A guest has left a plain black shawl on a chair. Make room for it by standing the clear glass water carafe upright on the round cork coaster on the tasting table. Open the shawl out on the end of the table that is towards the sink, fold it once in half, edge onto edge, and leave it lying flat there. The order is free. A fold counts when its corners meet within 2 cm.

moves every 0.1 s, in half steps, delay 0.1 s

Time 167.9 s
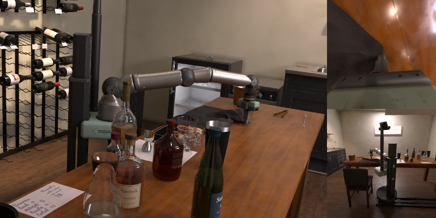C513 R627635787499600499571500430000e539575771

R500482500
R500474500
R499474498500500500540
R499484498500502500540
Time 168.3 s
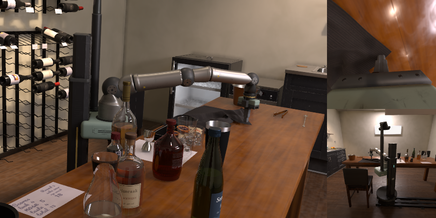C513 R627632787499600499571500430000e539575772

R500496500500502500540
R500500500500500500520
R500500500
hold
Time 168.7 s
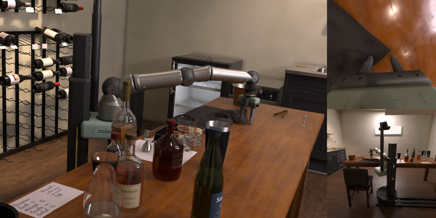C513 R627630787499600499571500429050e539575772

hold
hold
R506500504501512497500
R512502508503526497500
R512502508505530496500
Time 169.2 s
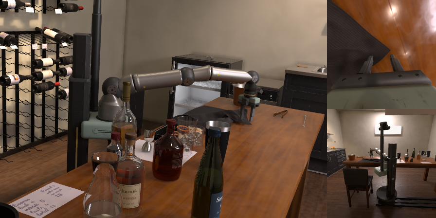C513 R628630787500600500568500427051e539575772

R512504508502530495500
R513500506502530495500
R513504510503528497500
R511504506502528495500
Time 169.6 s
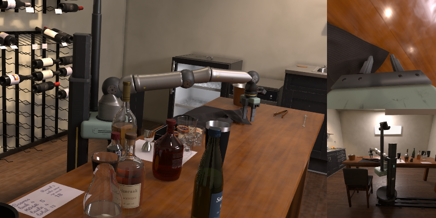C513 R631630789504600502549500413051e539579774

R509508507502524495500
R506516504
R503524503502504499500
R501516502
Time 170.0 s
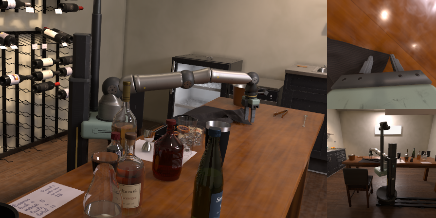C513 R632632790507600502535500406051e539579774

R499504498500500500500
hold
hold
hold
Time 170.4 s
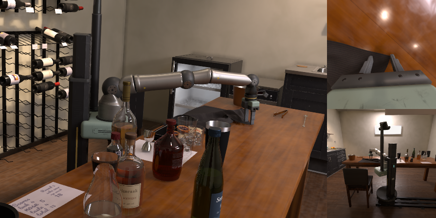C513 R633634790507600503534500406051e539579774

R500504500
R500508500
R500508500
R500510500
hold
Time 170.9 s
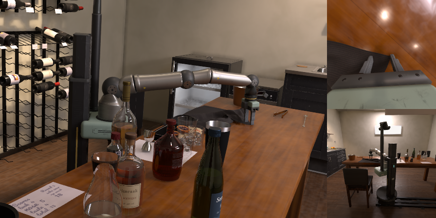C513 R633635790507600503534500406051e539578773

R500510500500500500490
hold
R500510500499498503490
R500510500499500503490
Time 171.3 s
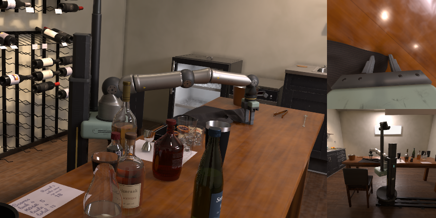C513 R633635790507600503534500406041e539577773

R500510500500500500490
R500510500500500500490
R500510500500500500490
R501510502500500500490
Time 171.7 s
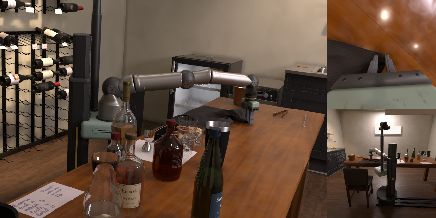C513 R632635790507600503534500406021e539579773

R500510500500500500490
R500510500498500501494
R502510499498498501495
hold
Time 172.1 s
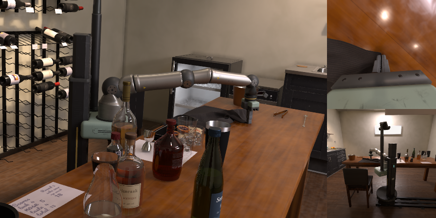C513 R632635790507600503534500406003e539578773

hold
R501512502
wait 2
R500500500
R498488501
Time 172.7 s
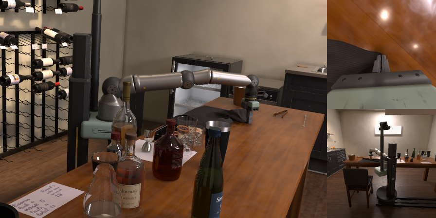C513 R633635790507600502535500406003e539579774

R495476504
R493468505
R494466502
R497478499
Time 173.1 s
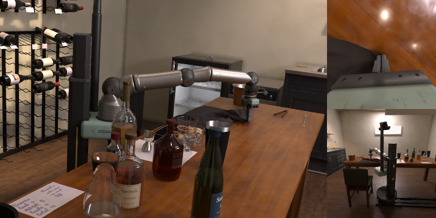C513 R632631791507600502535500406003e539575773

R498492501
hold
hold
hold
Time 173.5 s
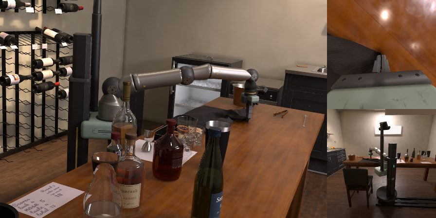C513 R631628791507600502535500406003e538573773

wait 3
R499498503
R493482514500498500500
R486462529501496497500
R480446541500494496500
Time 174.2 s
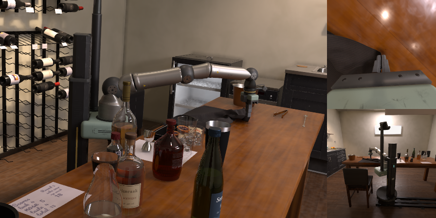C513 R630625793507600502536500407003e538572773

R474440547499492496500
R472440554499492498500
R469444558501492497500
R469454562502492499500
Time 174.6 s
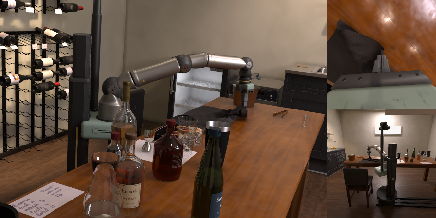C513 R625612804510600503541498409003e533559776

R467458567500490500500
R469466573500490500500
R466470572500490500500
R467474574501490502500
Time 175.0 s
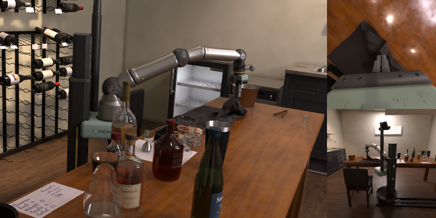C513 R618605817510599503547498412003e529552781

R465476574501490502500
R465486574500490500500
R464496575500490500500
R465508573501490502500
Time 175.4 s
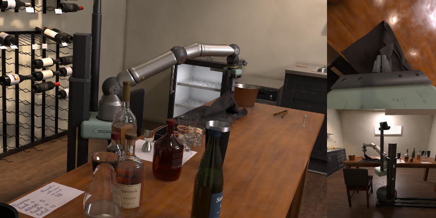C513 R611600834509599504553499415003e526550789

R465516568499490503500
R465526564498490505500
R468534560498490505500
R471538557497490503500
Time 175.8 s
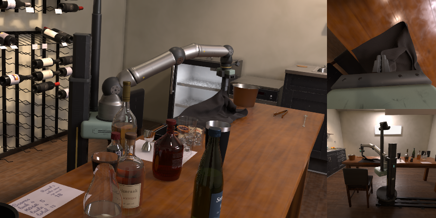C513 R603604851506600504561499420003e524552798

R469540558499490503500
R469544556500490504500
R470544549497490503500
R473542541497492503500
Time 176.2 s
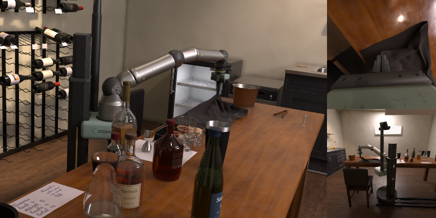C513 R596613863503600503566500425003e523557805

R477540533499494503500
R479542528499494503500
R479542528499494503500
R479540523499496503500e504518509
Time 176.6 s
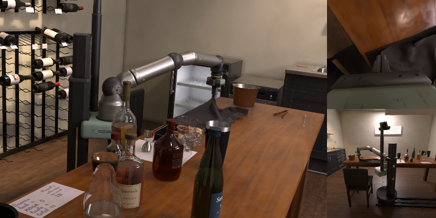C513 R591622870501600501570500429003e522561810

R483534518499498503500
R491520510
hold
hold
